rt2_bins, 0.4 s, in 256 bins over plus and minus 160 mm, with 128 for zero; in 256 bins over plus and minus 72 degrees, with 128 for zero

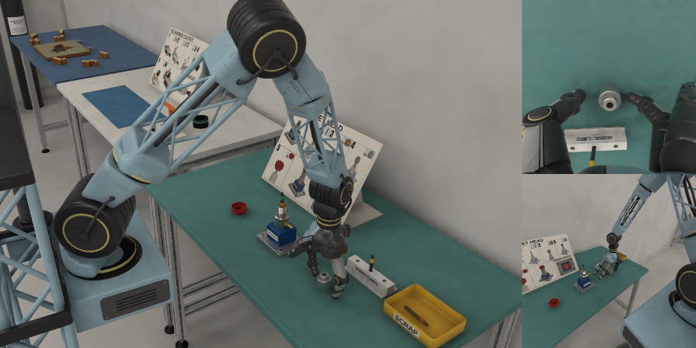R 585 -76 831, 0 0 -100, 0 100 0, 70, tips 0 -52 176, 30 121 161, 0 42 178, -30 125 157. Camera -50 -953 1734, 40 78 -48, 89 -46 0

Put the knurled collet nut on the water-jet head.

0 128 128 127 128 128 128 179 128 133 128 128 127 129 128 121 127 128 126 130
